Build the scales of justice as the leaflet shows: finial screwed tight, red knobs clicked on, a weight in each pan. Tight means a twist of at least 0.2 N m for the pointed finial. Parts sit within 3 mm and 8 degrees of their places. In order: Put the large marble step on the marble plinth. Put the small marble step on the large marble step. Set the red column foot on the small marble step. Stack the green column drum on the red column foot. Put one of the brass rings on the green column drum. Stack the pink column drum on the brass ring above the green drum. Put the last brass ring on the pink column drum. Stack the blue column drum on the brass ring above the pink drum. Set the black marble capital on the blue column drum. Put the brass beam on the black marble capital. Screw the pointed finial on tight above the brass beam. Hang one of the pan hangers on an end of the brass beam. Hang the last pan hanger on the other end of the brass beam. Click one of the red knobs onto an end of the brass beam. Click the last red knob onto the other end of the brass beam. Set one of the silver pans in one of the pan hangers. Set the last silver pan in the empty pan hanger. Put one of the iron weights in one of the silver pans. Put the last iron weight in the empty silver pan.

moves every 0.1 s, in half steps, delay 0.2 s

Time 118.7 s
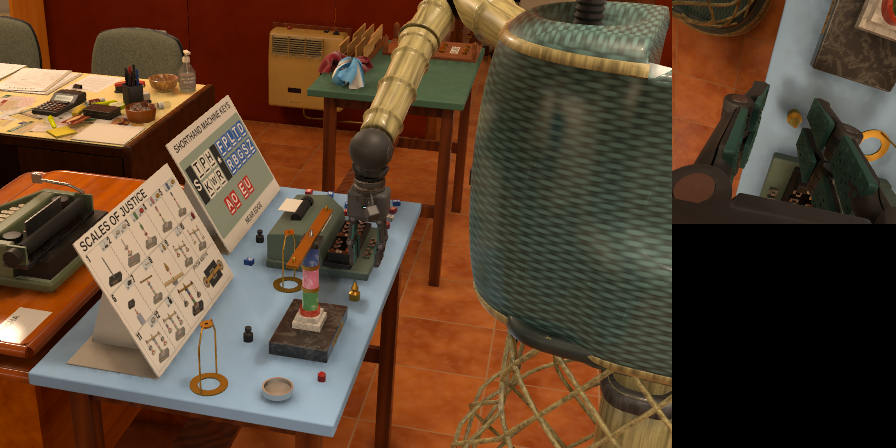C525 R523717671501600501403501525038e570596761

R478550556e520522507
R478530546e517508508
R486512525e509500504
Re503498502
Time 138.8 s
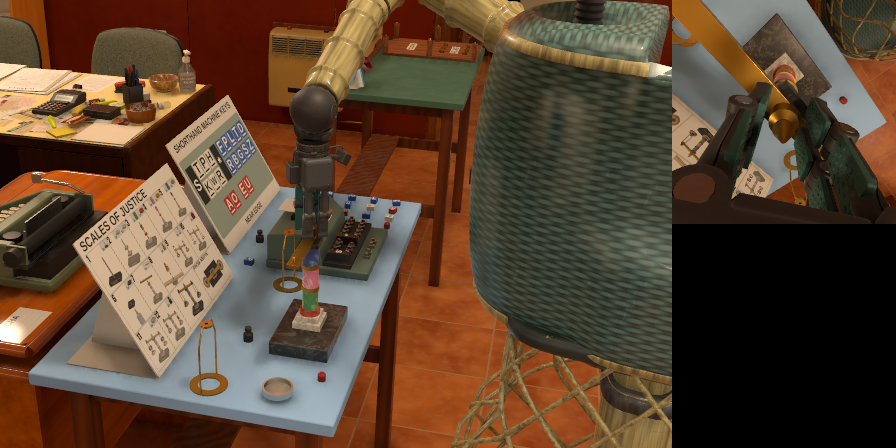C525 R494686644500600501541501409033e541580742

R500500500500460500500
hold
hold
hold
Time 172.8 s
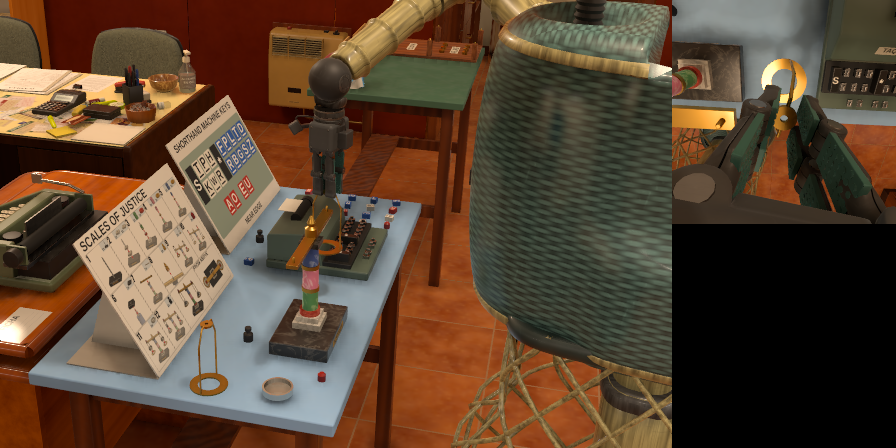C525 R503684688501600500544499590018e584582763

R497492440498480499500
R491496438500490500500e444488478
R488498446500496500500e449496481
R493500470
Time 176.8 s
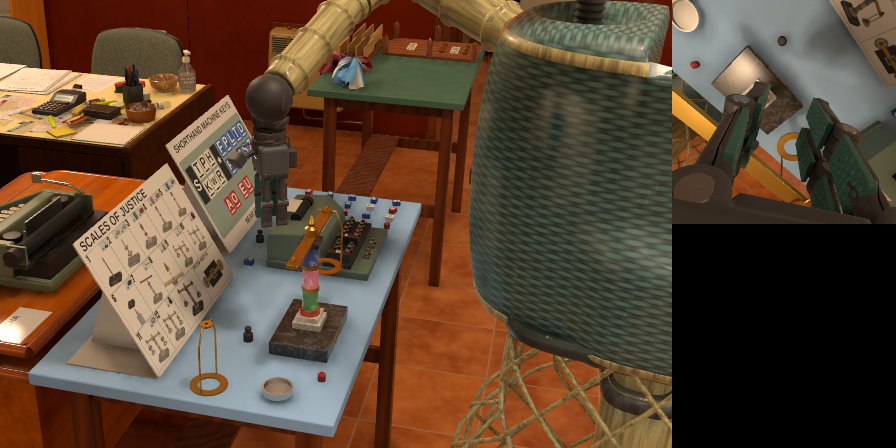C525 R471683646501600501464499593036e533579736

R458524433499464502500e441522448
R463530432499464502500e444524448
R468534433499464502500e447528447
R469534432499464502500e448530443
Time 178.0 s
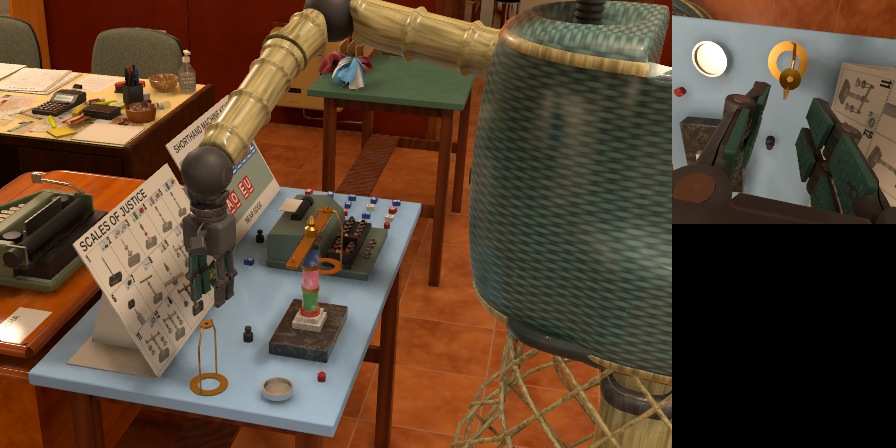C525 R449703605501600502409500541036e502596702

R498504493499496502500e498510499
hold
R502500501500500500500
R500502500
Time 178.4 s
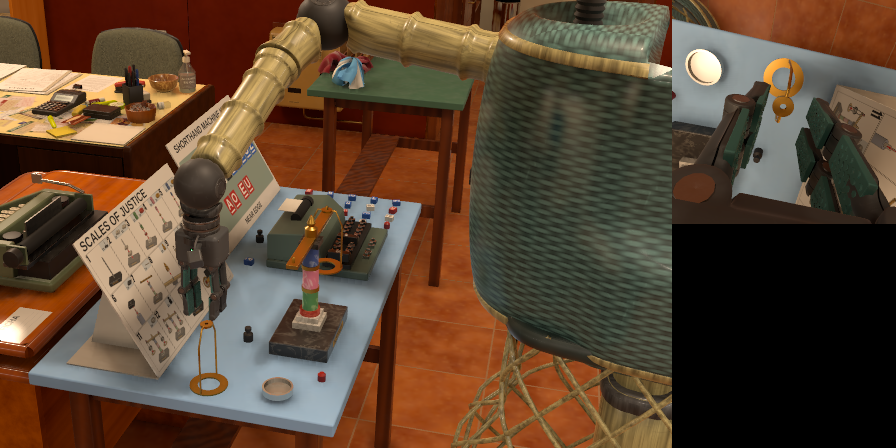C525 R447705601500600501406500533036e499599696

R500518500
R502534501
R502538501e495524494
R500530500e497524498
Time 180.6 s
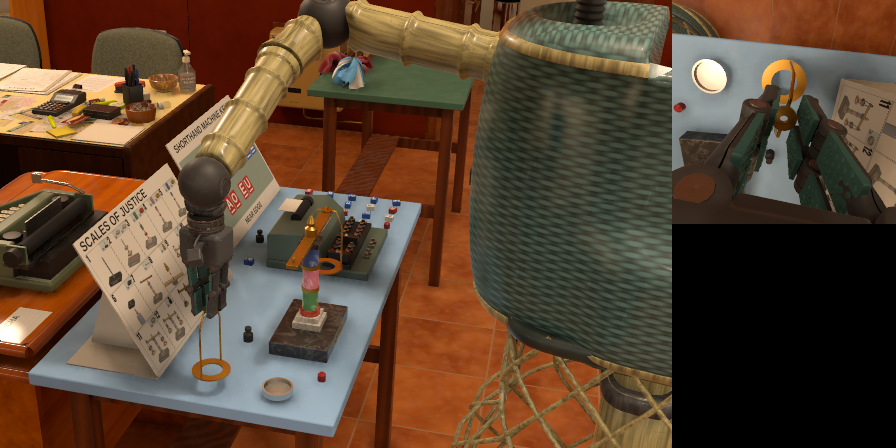C525 R449704600500600501411500546018e499598697

R529470492501536498500
R529472494501536498500
R531474496500538500500e508476509
R532476497498538499500
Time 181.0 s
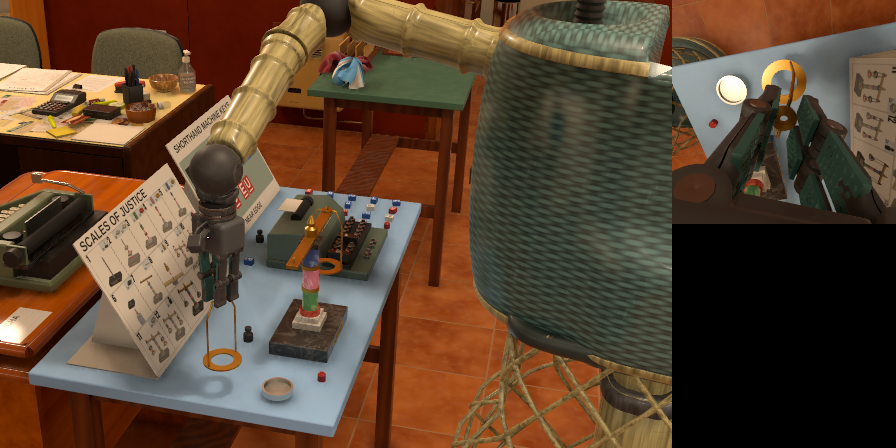C525 R455697598500600502428499569018e500592697

R534476501498536499500
R534476501500536500500e510476507
R534478501500538500500e510480510
R536480502501538498500e510480510
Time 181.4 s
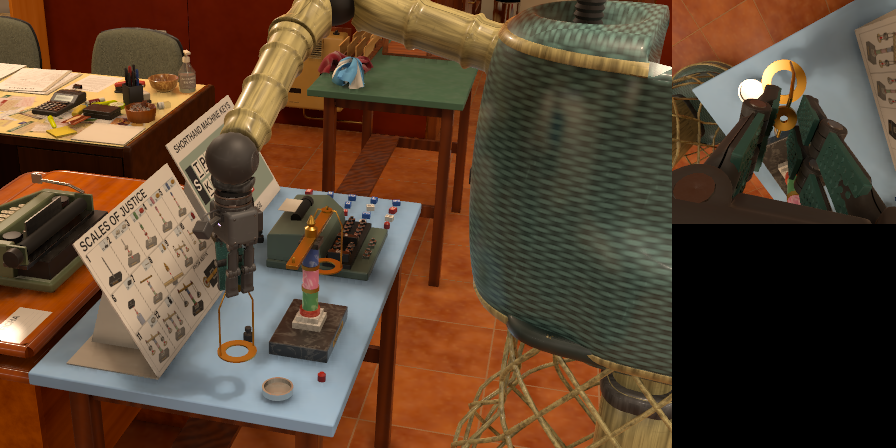C525 R462692598500600501450499586018e502587699

R535480504501536498500
R535482506500536500500
R537482508498536499500e515478516
R536482509498536499500e515482516
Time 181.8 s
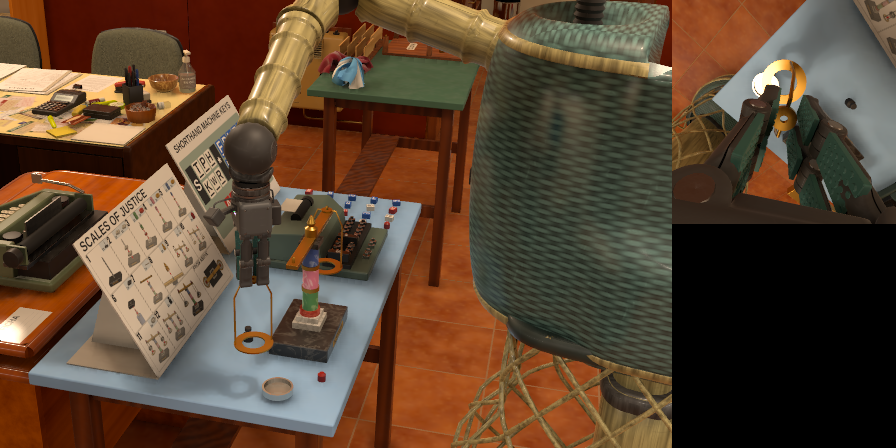C525 R470687599500600501479499598018e505580701

R534482511500538500500e515480516
R534484515501538498500e515480516
R533486520501536498500e519480522
R530488530500532500500e524484531
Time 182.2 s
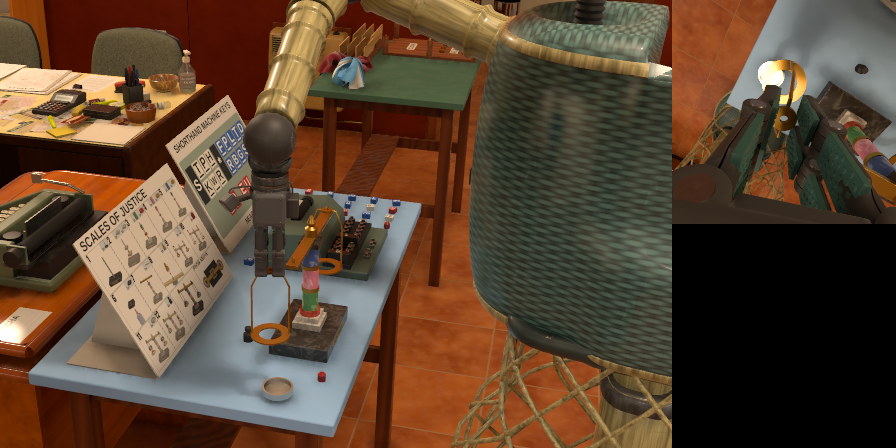C525 R478684601500600501507499600018e508576705

R529492547500524500500e533486545
R525494559498514499500e540490550
R519496557e540492550
R510498540501502498500e526498532
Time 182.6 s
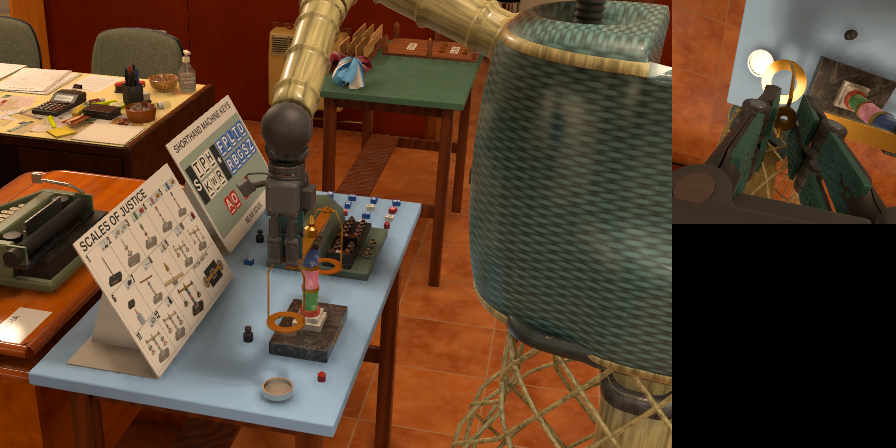C525 R484682609500600501524499597018e513574711

R502500517
hold
hold
hold
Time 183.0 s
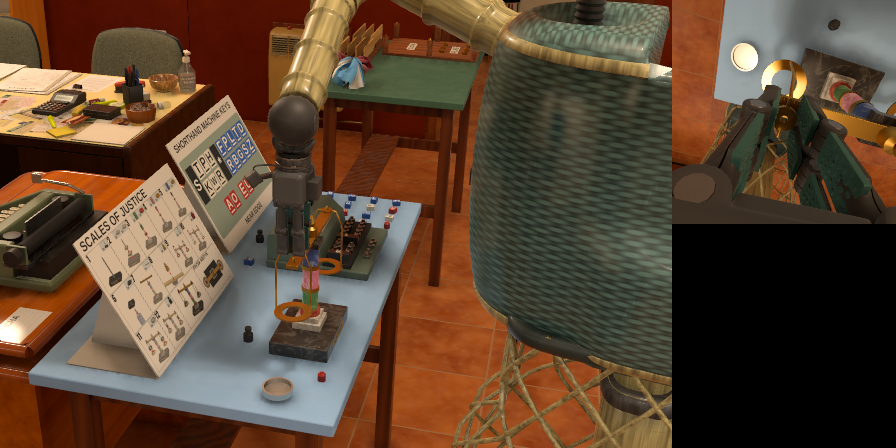C525 R486682616501600500526499597018e519573718

hold
hold
R502498501
hold
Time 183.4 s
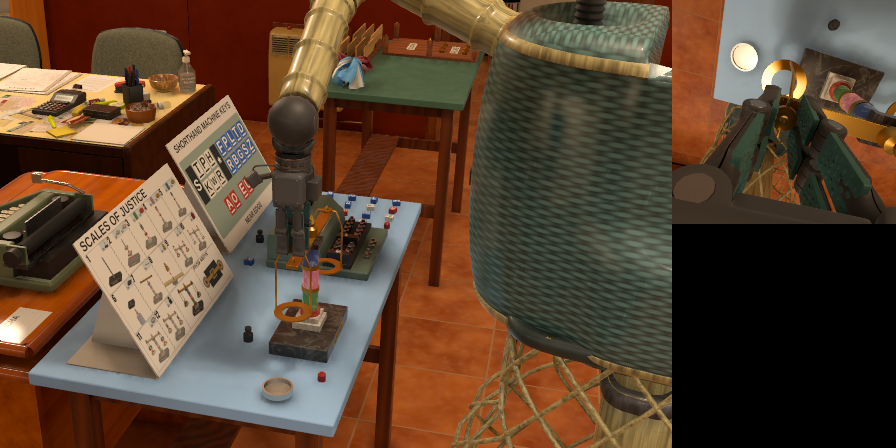C525 R486682616501600501526499597018e519573718

hold
hold
hold
hold
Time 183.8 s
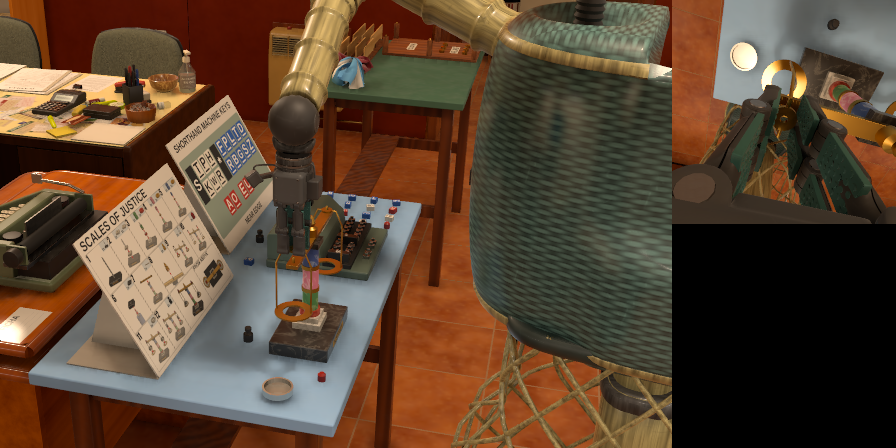C525 R486682616501600501526499597018e519573718

R501504498
R500506500
R500508500
R500510497
R500510497
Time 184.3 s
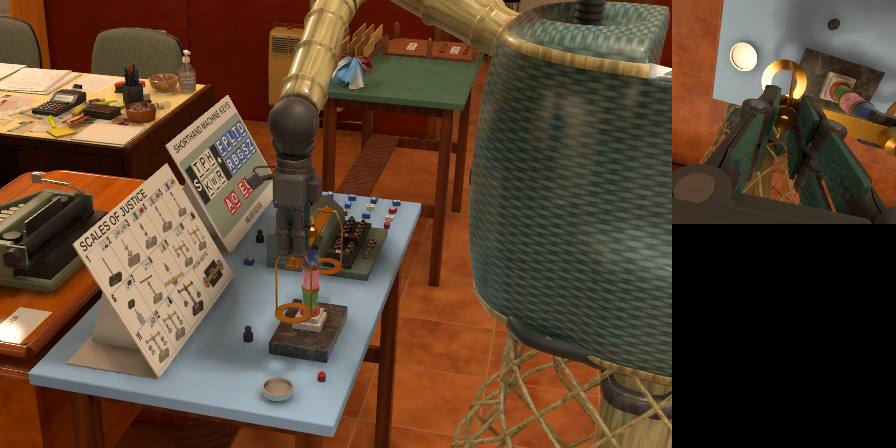C525 R486683616501600501526499597018e519573718

R501510498
R500510500
R500510500
R500508500
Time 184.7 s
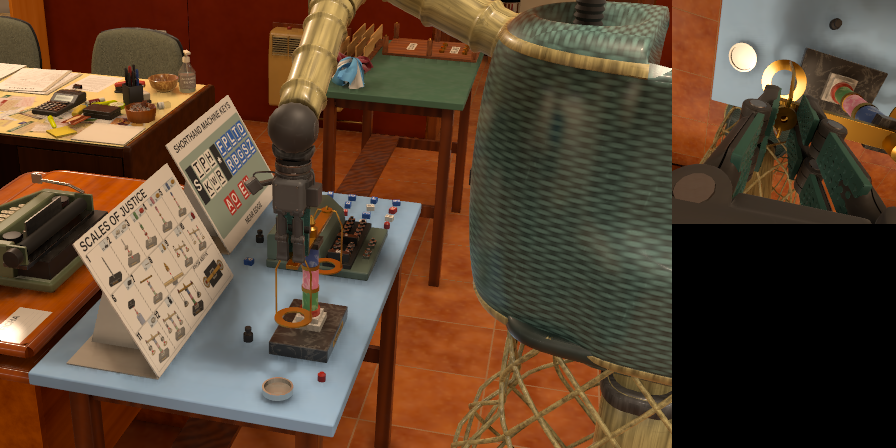C525 R486685616501600501526499597018e518574717

R500508500e498510503
hold
R500502500
hold
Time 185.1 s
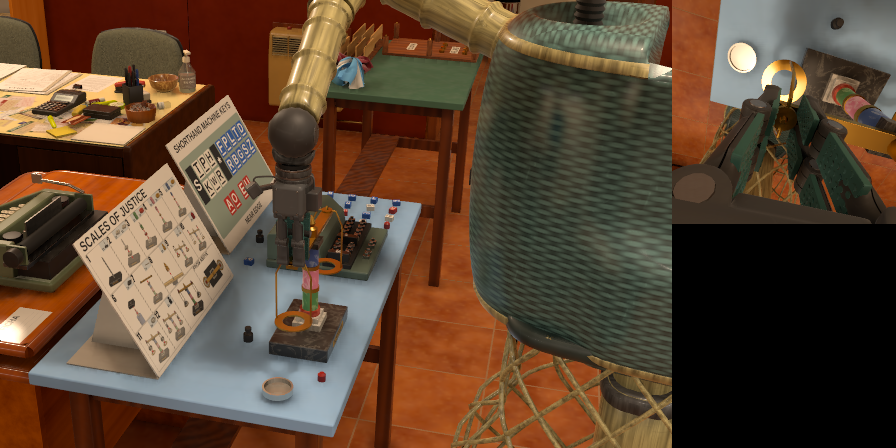C525 R486687616501600501526499597018e517575717

hold
R500500500502500501515
R500500500502500501513
R500500500500500500500
hold
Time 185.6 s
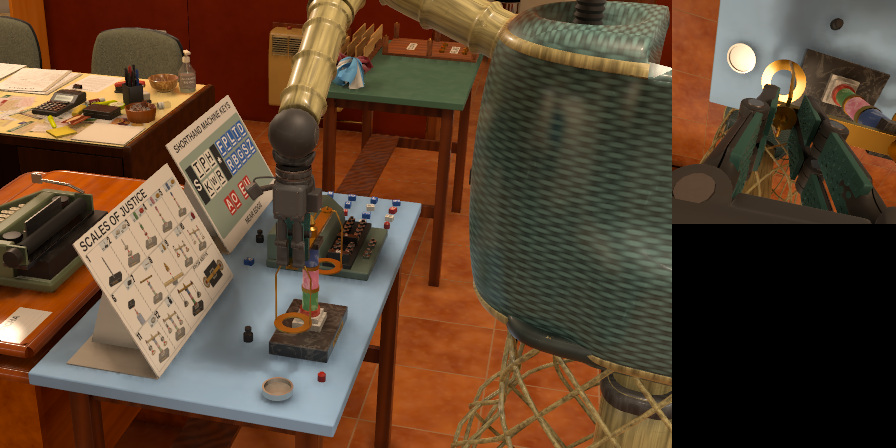C525 R486687616500600501526499597028e517576717

R501496498
R508480496
R519466492502498504500
R543472483503494512500e506468492
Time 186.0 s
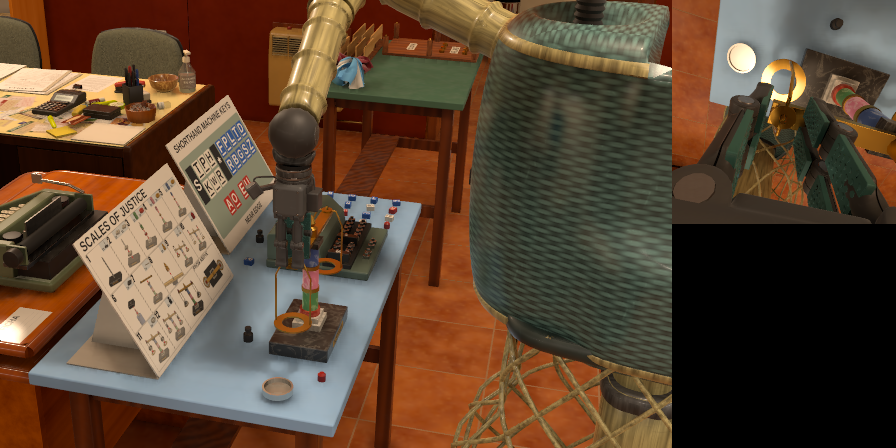C525 R486687616500600501526499597031e517576717

R565490474504492518500e496474482
R569520472504490521500e480490467
R562548474505490524500e464512458
R548574479504490525500e453540452
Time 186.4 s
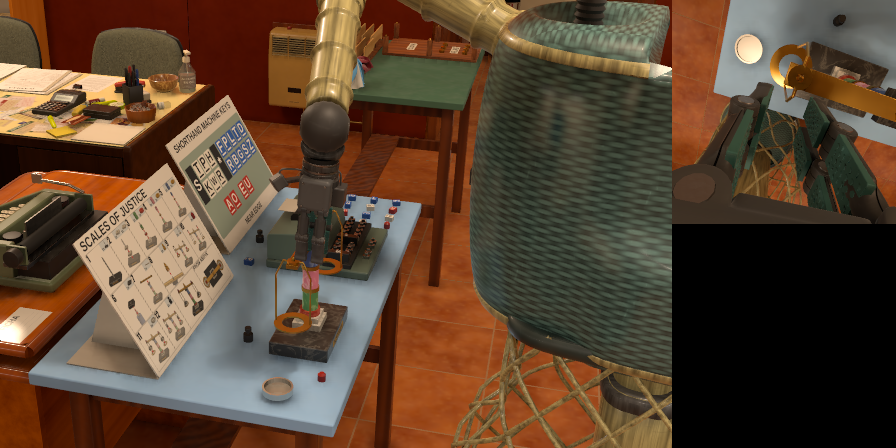C525 R496683611490599503522499598031e518570715

R535588484504490525500e448564453
R524596488504490525500e447586455
R516600492504490525500e450598460
R510602493502490524500e458604463
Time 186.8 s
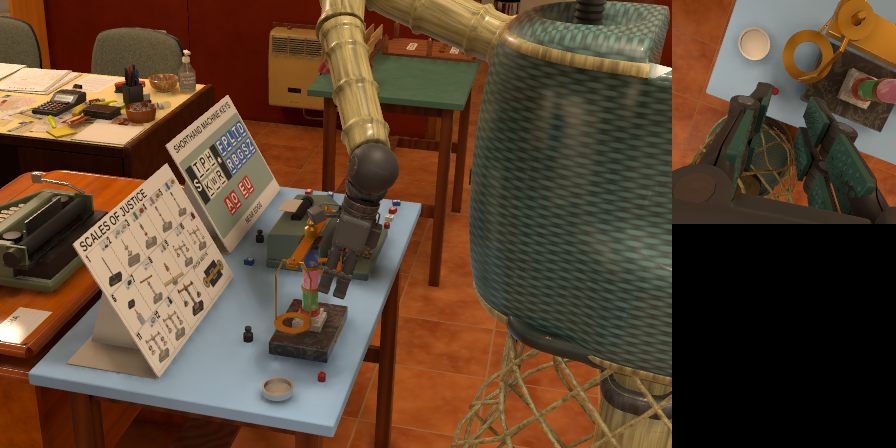C525 R505699607472596505514499599031e508577705

R502600494500490523500e468606469
R487596498502494514500e478592479
R474590501
R472572501
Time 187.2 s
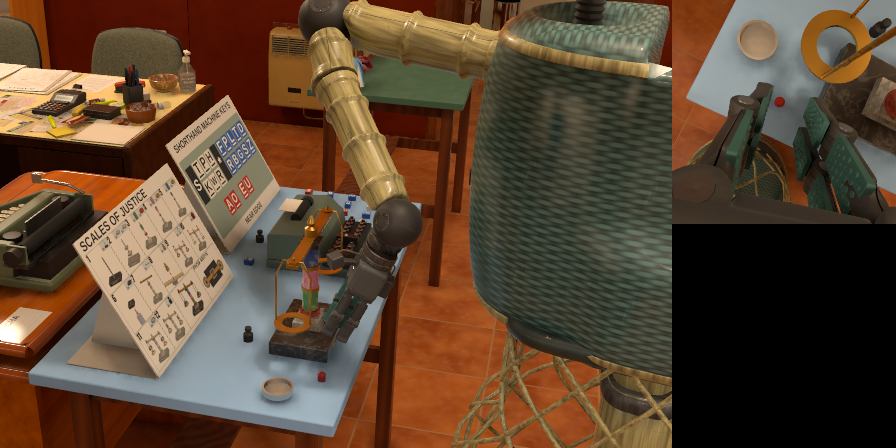C525 R507721606456590503507500600031e499599698

R478550503
R488524503
R496508502
R500500500
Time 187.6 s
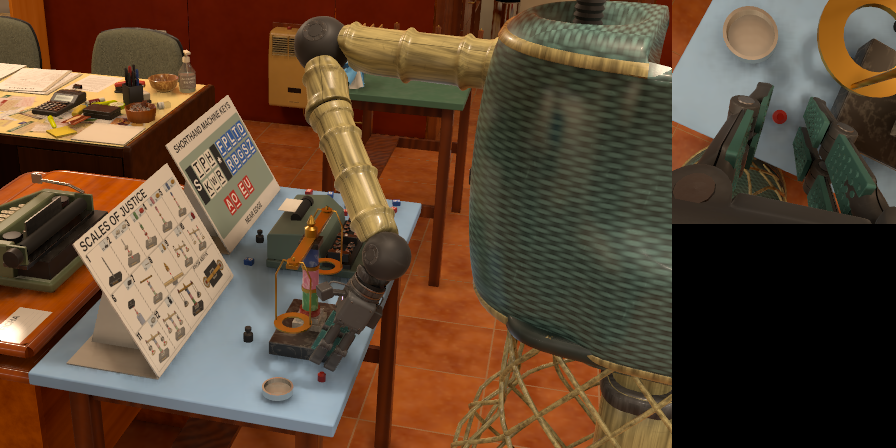C525 R501734606455589504507499600031e498611695

hold
R498502499
R493518500
R484534501
R482536501
R486530499
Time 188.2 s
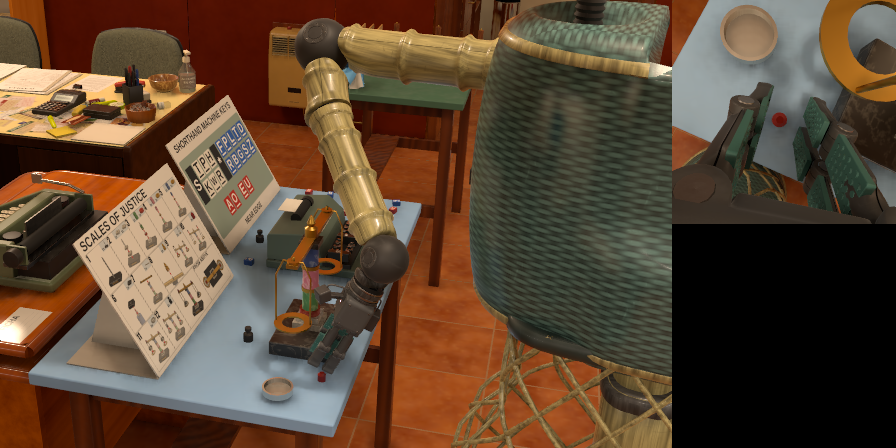C525 R500737606455589504507499600031e497614695

R493516500
hold
hold
hold
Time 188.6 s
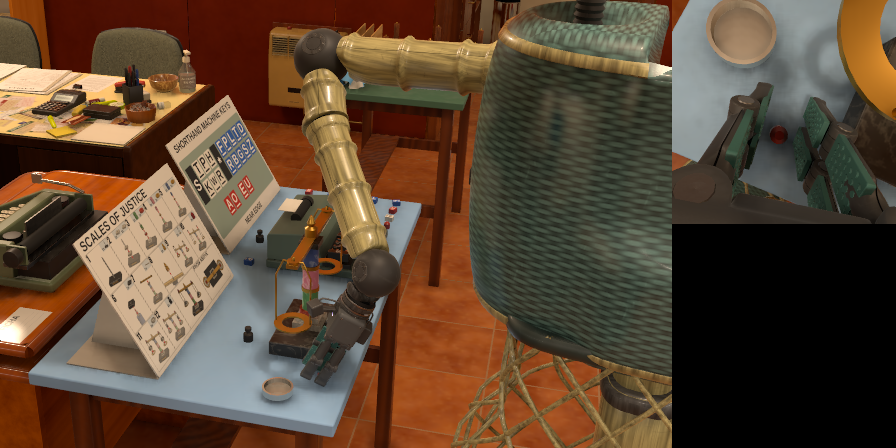C525 R497743606455589504507499600031e497617695

R500500500500500500476
hold
hold
hold
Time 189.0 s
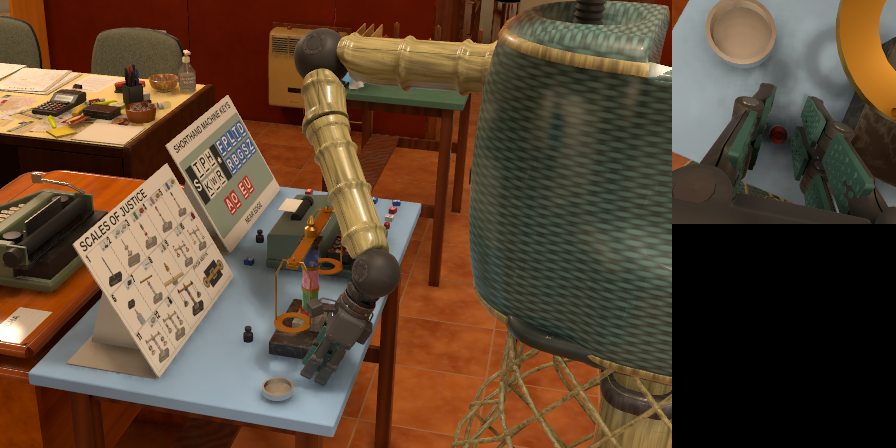C525 R498742606455589504507499600017e497617695

R501494498
R503470500
R508440499
R521416498
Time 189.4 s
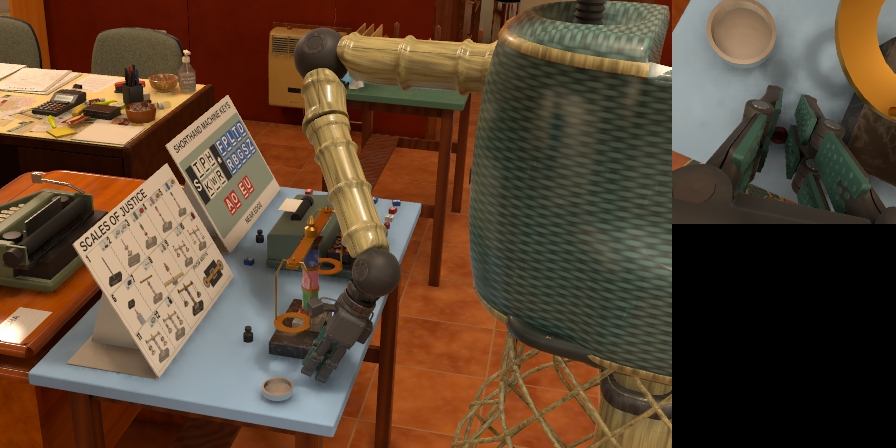C525 R498741606455589504507499600015e497617695

R534406498500502500500
R531402498500512500500
R523404500500524500500
R513406500503532500500
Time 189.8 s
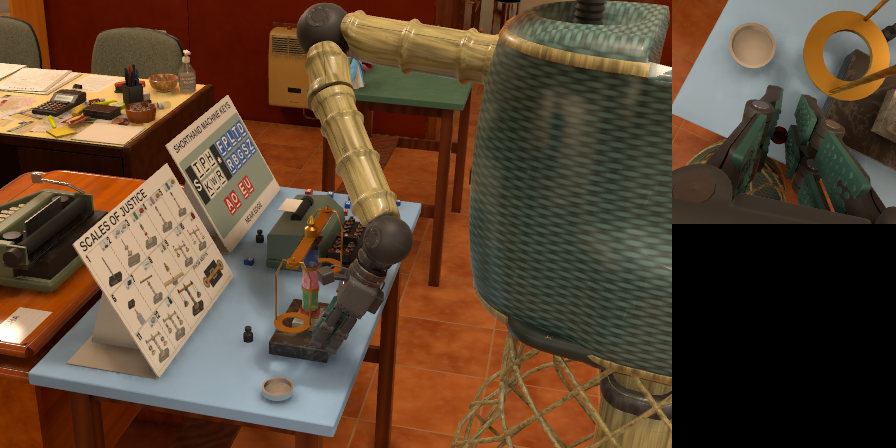C525 R503723606455589504508500600015e498605697

R507408500503536500500
R502410501500538500500
R498410503500538500500
R494410505500538500500
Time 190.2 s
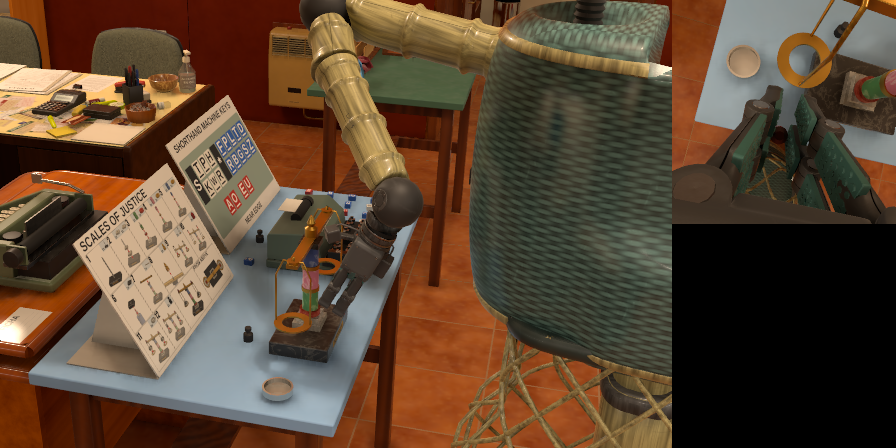C525 R506703606457589515531499595015e500593697

R486412509503538500500e515448506
R468428516503538500500e518460516
R449448524500538500500e522468521
R430472533500538500500e518486526
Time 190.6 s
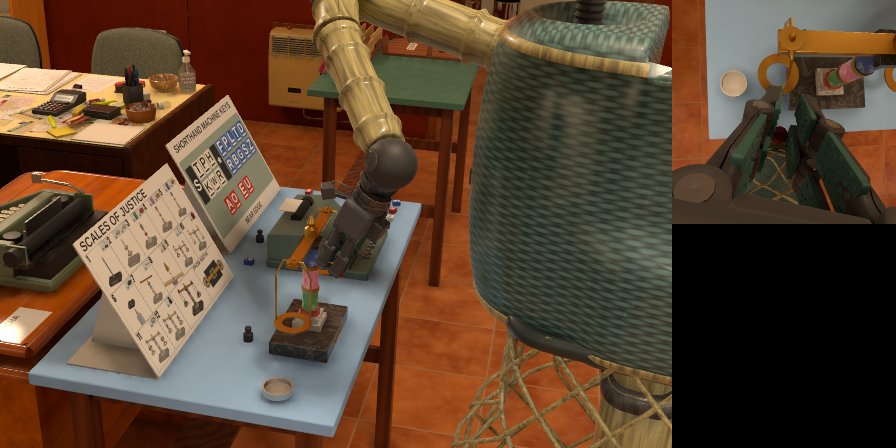C525 R504684607463589526556499583015e503581698

R422490537500536500500e514502525
R433500532502530501500e508504519
R449500524502522501500e504508511
R473498512502512501500e502504507
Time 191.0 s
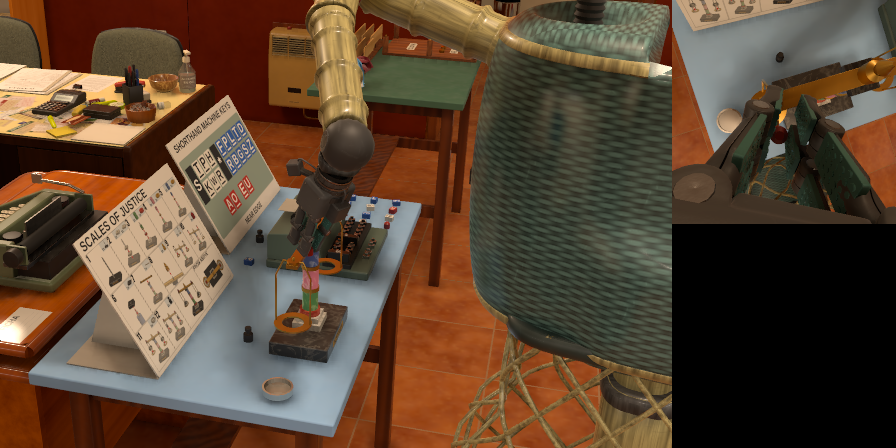C525 R488679616472589536578499563015e507578704

Re500498500
hold
hold
hold
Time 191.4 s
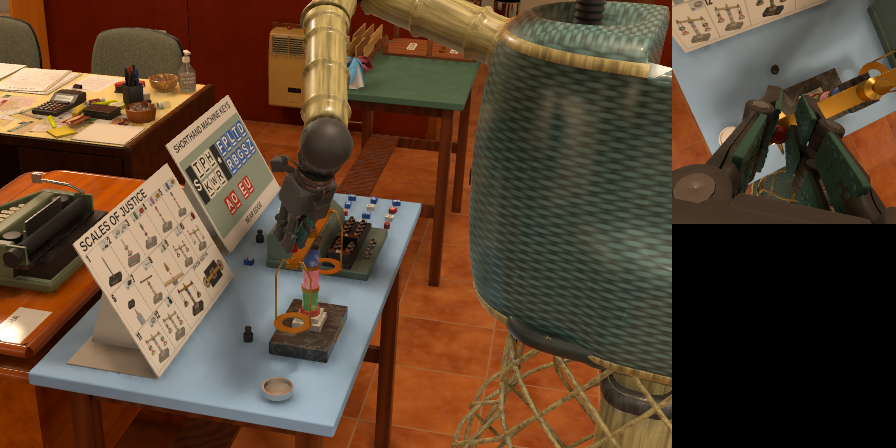C525 R484679617474589538581499559015e508579705

hold
R500502500
R500506500
R501508498
R500510497
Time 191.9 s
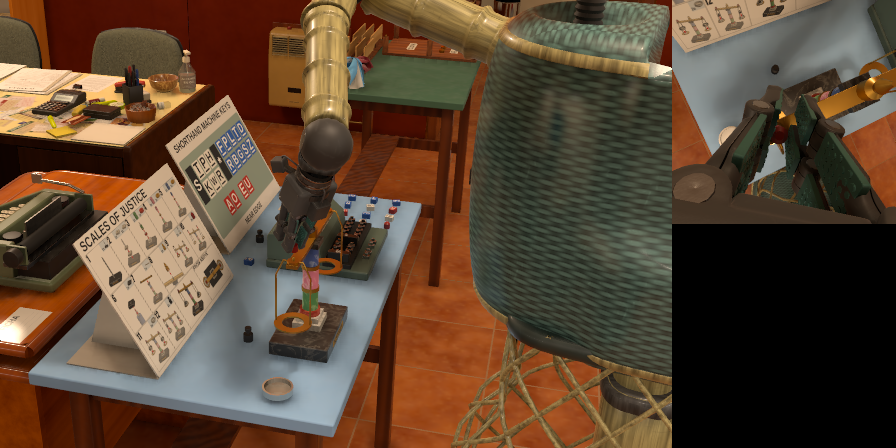C525 R484679617474589538581499559015e507579705

R498510499499500502500
R500510500
R502510501
R500510500
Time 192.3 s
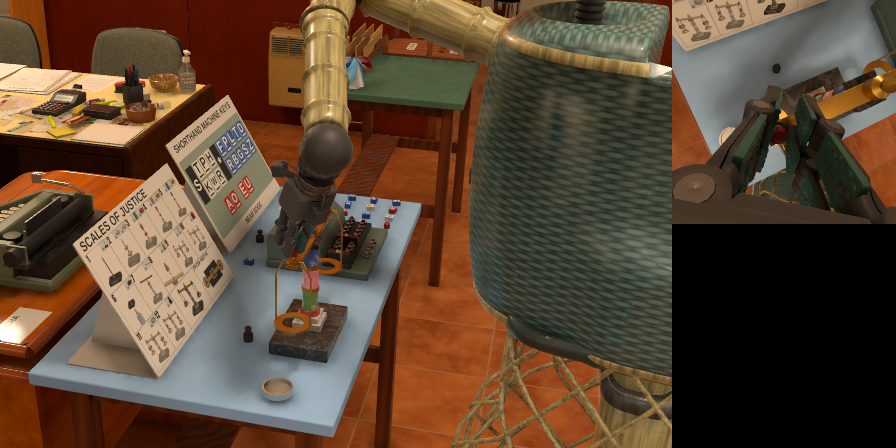C525 R484681617473589537581500559015e507580704

R500508500
R500508500
R500510500
R500512500
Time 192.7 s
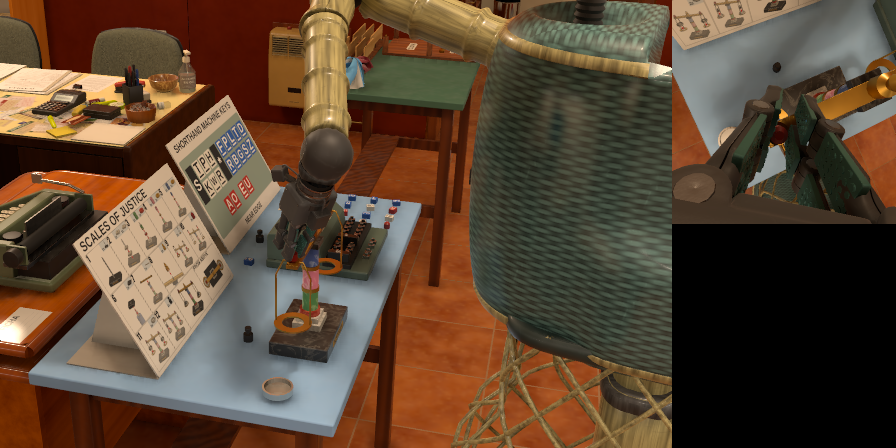C525 R484683617473589537581500559015e506581704

R500514500
R500512500498500499500e499516504
hold
hold
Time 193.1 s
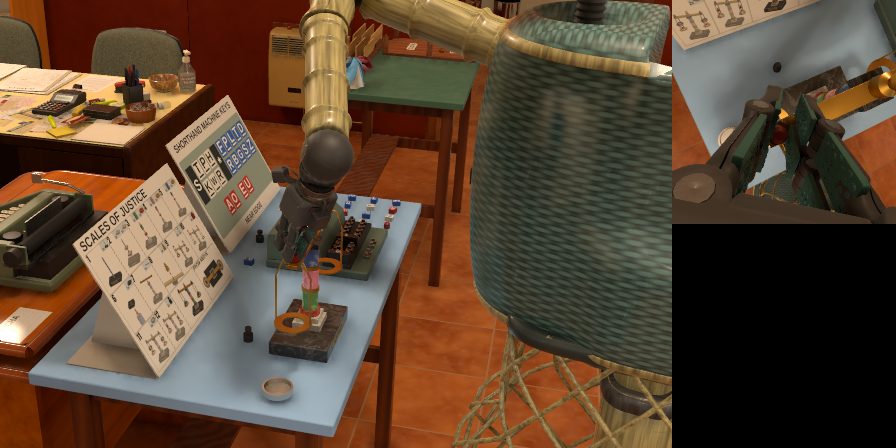C525 R484684617473589537581500559015e506581704

hold
R500504500
R500498500
hold
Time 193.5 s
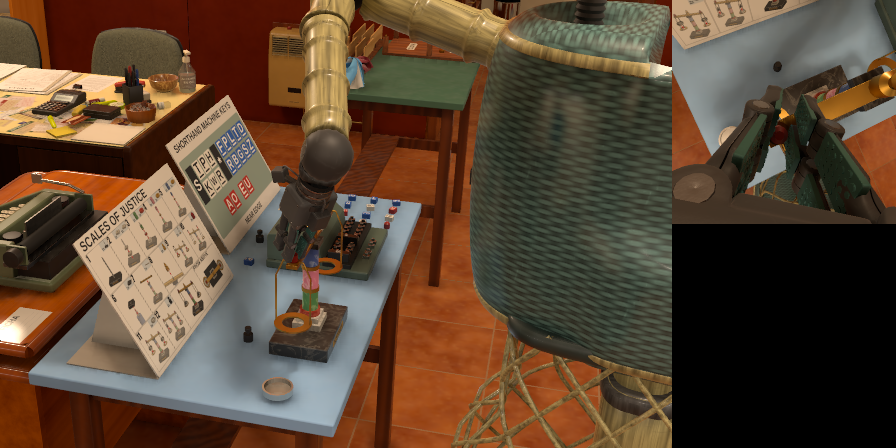C525 R484684617473589537581500559015e506582705

hold
R500498500500500500514
hold
hold
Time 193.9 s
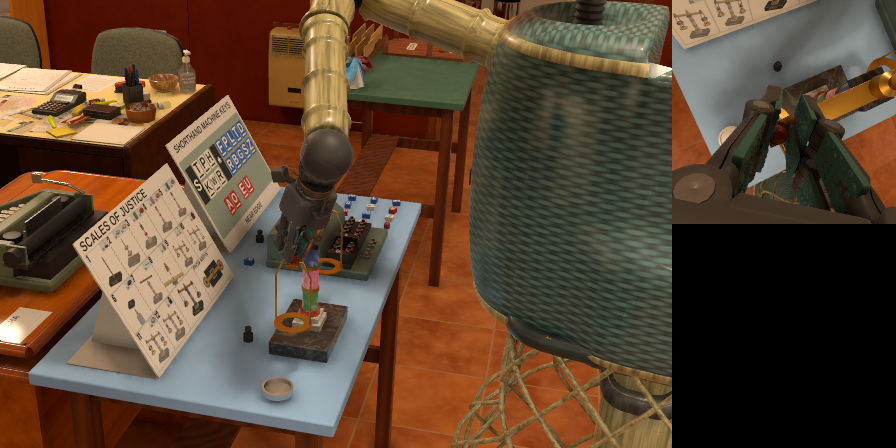C525 R484684617474589536581500559015e506582705

hold
R510492487
R525478466e488490473
R531466458e487484468
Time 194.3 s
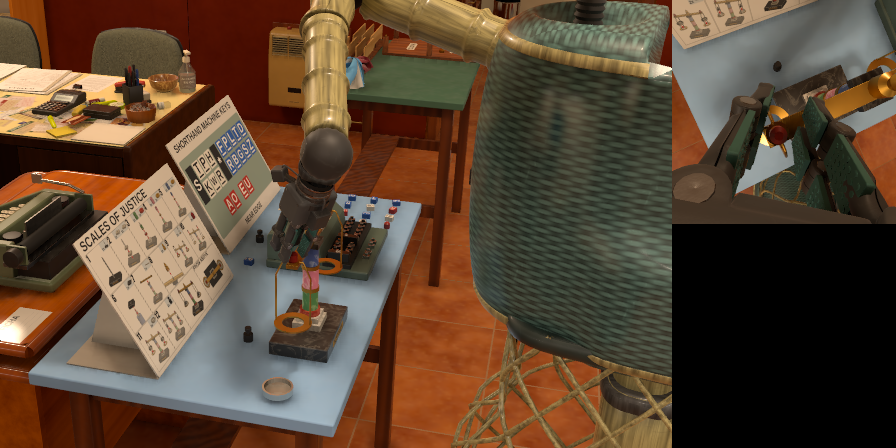C525 R485683617474589536581500559029e507582705

R526458469e496476479
R512454504e514472511
R492456547e539472552
R489464582498498499500e561476586
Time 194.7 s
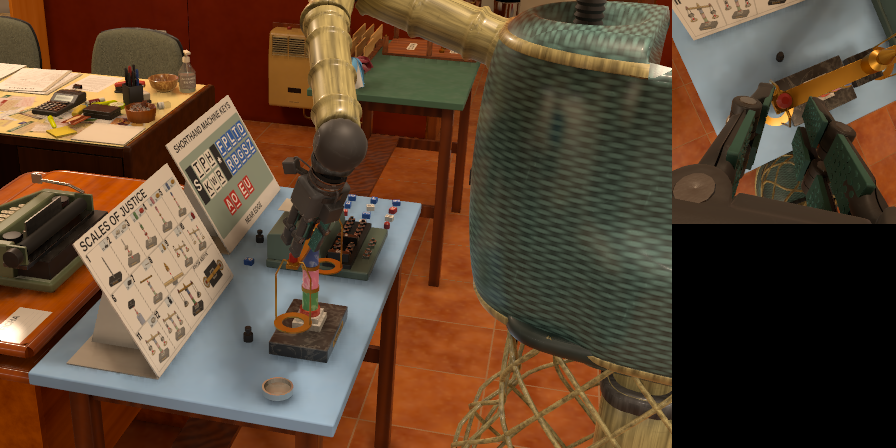C525 R490675610473589536581500559029e505578700

R500474600497496498500e578484606
R517482608495494496500e593490615
R528488606494492495500e605498617
R533490605495490494500e613504613
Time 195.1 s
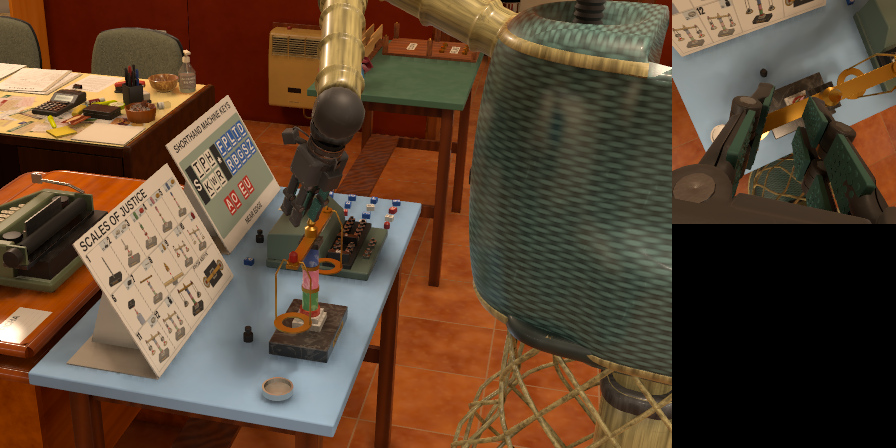C525 R489669628474590534580500561029e517573716

R535492606495490494500e621508606
R535494606495492494500e630512600
R536492605495492494500e639516595
R537494603495492494500e645522584
